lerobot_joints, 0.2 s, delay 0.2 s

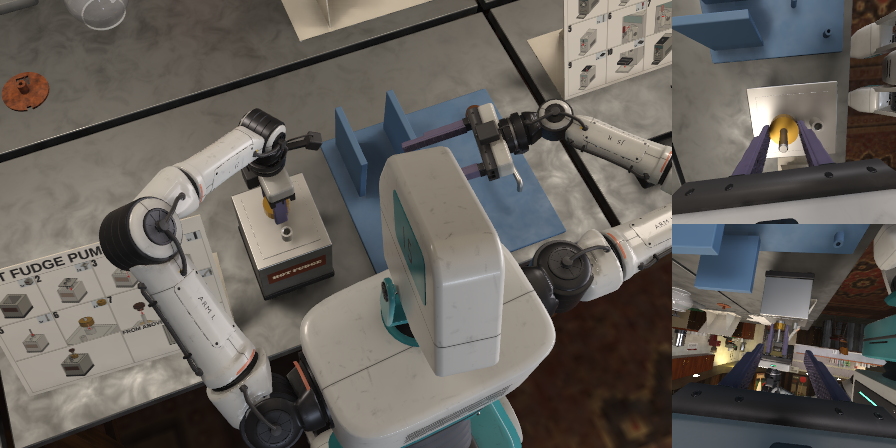R joints 87 94 -96 125 -22 45 -82, 371 -173 272, 22 93 -29, -97 23 0, 75. L joints 130 14 -131 97 -50 62 148, 450 78 188, 1 0 -100, -100 1 -1, 50. Torso joints 353. Base. Camera -189 240 1460, 39 -18 -90, -42 -91 -1
{"right_j1.pos": 87.5, "right_j2.pos": 94.0, "right_j3.pos": -95.6, "right_j4.pos": 125.2, "right_j5.pos": -22.0, "right_j6.pos": 45.0, "right_j7.pos": -82.5, "right_grip.pos": 59, "left_j1.pos": 130.1, "left_j2.pos": 14.1, "left_j3.pos": -131.2, "left_j4.pos": 97.1, "left_j5.pos": -50.1, "left_j6.pos": 62.3, "left_j7.pos": 147.8, "left_grip.pos": 39, "t1.pos": 353.1, "forward.pos": 0.0, "left.pos": 0.0, "turn_left.pos": 0.0}

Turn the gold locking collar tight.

{"right_j1.pos": 87.5, "right_j2.pos": 94.0, "right_j3.pos": -95.6, "right_j4.pos": 125.3, "right_j5.pos": -22.0, "right_j6.pos": 45.0, "right_j7.pos": -82.4, "right_grip.pos": 59, "left_j1.pos": 125.7, "left_j2.pos": 17.4, "left_j3.pos": -125.3, "left_j4.pos": 96.9, "left_j5.pos": -56.1, "left_j6.pos": 66.5, "left_j7.pos": 116.9, "left_grip.pos": 35, "t1.pos": 353.0, "forward.pos": 0.1, "left.pos": 0.0, "turn_left.pos": 0.0}
